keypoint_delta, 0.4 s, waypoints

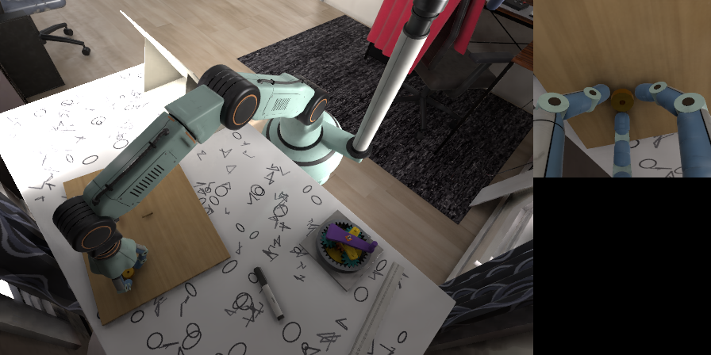R -269 727 232, 0 100 0, 97 0 -25, 33, tips 0 -24 147, 22 12 146, -21 12 147. Base. Camera 753, 7 80 59, 100 -9 0

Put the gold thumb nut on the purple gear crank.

R500502500504500499496500501t500504500i498499500m503498500 B500500500
